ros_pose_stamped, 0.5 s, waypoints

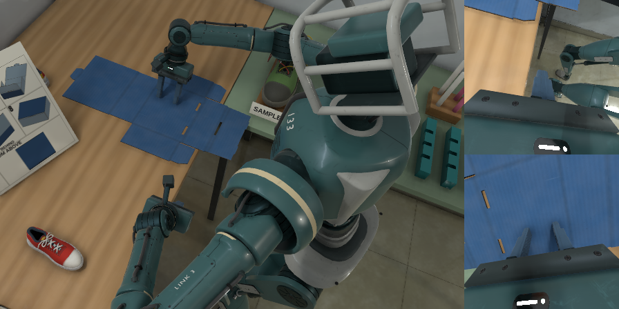R 548 -63 817, -10 33 -94, 96 29 0, 44. L 273 197 830, 19 -62 -76, -96 -29 0, 0. Base. Camera -32 585 1838, 25 -50 -83, -78 -61 13
right_pose: {position: {x: 0.5478, y: -0.0626, z: 0.8174}, orientation: {x: -0.587, y: -0.791, z: -0.104, w: 0.138}}
right_gripper: {position: 0.0439}
left_pose: {position: {x: 0.2726, y: 0.1966, z: 0.8295}, orientation: {x: 0.753, y: -0.560, z: 0.277, w: 0.206}}
left_gripper: {position: 0.0000}
base: {forward: 0.0000, left: 0.0000, turn_left: 0.000}

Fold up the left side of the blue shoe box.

right_pose: {position: {x: 0.5411, y: -0.0416, z: 0.8136}, orientation: {x: -0.587, y: -0.790, z: -0.104, w: 0.140}}
left_pose: {position: {x: 0.2735, y: 0.1965, z: 0.8293}, orientation: {x: 0.754, y: -0.559, z: 0.276, w: 0.206}}
base: {forward: -0.0003, left: 0.0000, turn_left: 0.000}
